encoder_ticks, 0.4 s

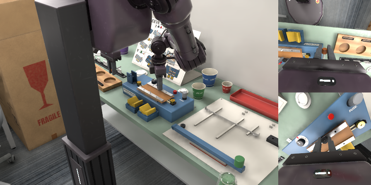R joints 31 -4 -59 65 -79 -65 -10, 363 84 90, 0 0 -100, -59 -81 0, 21. L joints 49 79 -96 125 -53 -31 123, 249 295 141, 0 0 -100, 5 100 0, 17. Torso joints 947. Base. Camera -478 -742 779, 56 65 -52, 73 -68 -6
2399,2008,1375,2788,1155,1305,1930,21,2605,2950,957,3472,1447,1698,3442,17,947,0,0,2048

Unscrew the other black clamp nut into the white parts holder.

2499,2026,1221,2792,1162,1452,1490,0,2605,2951,957,3473,1447,1697,3443,0,947,0,0,2048
